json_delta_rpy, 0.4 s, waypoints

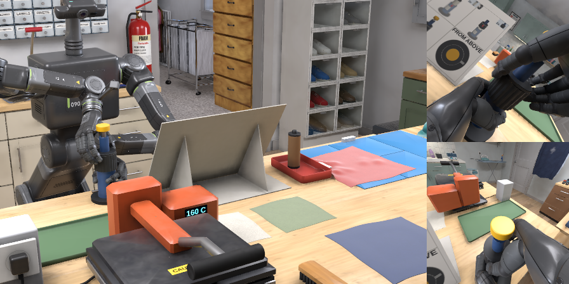R 498 -148 983, 44 23 -87, 46 -89 0, 65, tips 14 7 124, 21 87 125, 3 86 125, -13 80 121, -28 83 109. L 505 -166 905, 51 -81 -28, -85 -53 -1, 30, tips 15 -25 123, 22 -69 124, 4 -73 124, -12 -78 120, -27 -88 110. Base. Camera 1957 -901 1539, -74 59 -31, 62 78 0

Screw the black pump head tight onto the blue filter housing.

{"right": {"position": {"x": -2.1, "y": -3.1, "z": -0.7}, "rotation": {"roll": -0.1, "pitch": 0.3, "yaw": 47.0}, "grip": 0.83, "thumb": {"thumb_x": 1.3, "thumb_y": -8.0, "thumb_z": 0.1}, "index": {"index_x": 0.0, "index_y": 6.4, "index_z": 0.1}, "middle": {"middle_x": 1.2, "middle_y": 6.4, "middle_z": 0.1}, "ring": {"ring_x": 0.0, "ring_y": 12.1, "ring_z": 0.0}, "little": {"little_x": 0.7, "little_y": 10.1, "little_z": -1.6}}, "left": {"position": {"x": -1.7, "y": -0.8, "z": -3.8}, "rotation": {"roll": 0.2, "pitch": 0.5, "yaw": 0.1}, "grip": 0.16, "thumb": {"thumb_x": 0.0, "thumb_y": -26.4, "thumb_z": -8.1}, "index": {"index_x": -1.4, "index_y": 14.5, "index_z": -3.5}, "middle": {"middle_x": 0.1, "middle_y": 8.5, "middle_z": -2.6}, "ring": {"ring_x": 0.1, "ring_y": 7.4, "ring_z": -1.5}, "little": {"little_x": -0.2, "little_y": -1.1, "little_z": 0.0}}}
